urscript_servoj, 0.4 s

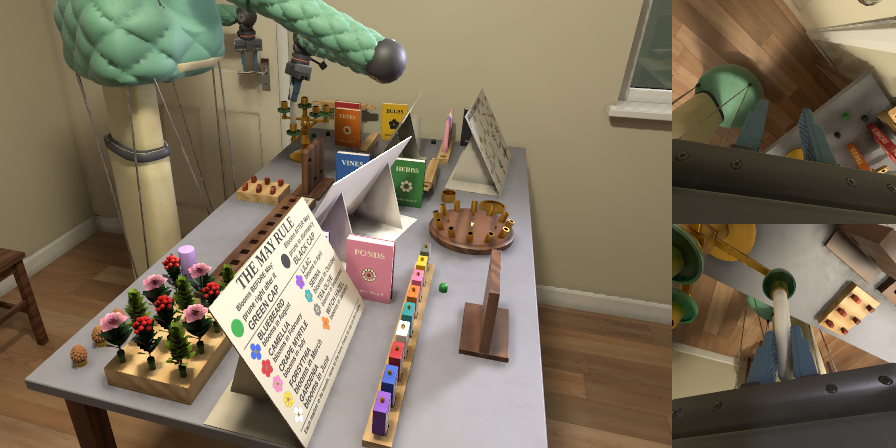R joints 46 56 -76 138 -108 91 -86, 394 -171 274, -27 7 -96, -26 -97 1, 16. L joints 41 64 -62 132 63 -90 -54, 525 282 292, 0 0 -100, 89 -45 1, 36. Torso joints 938. Base. Camera -764 -1639 750, 60 64 -47, 73 -68 0
servoj([0.7978, 0.9740, -1.3310, 2.4142, -1.8842, 1.5875, -1.4949]) # right
rq_move(217) # right
servoj([0.7221, 1.1117, -1.0903, 2.3046, 1.1052, -1.5695, -0.9391]) # left
rq_move(172) # left
set_torso([0.938])
set_base([0.000, 0.000, 0.0000])

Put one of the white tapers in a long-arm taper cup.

servoj([0.7886, 0.9724, -1.3376, 2.4040, -1.8984, 1.5787, -1.5025]) # right
rq_move(236) # right
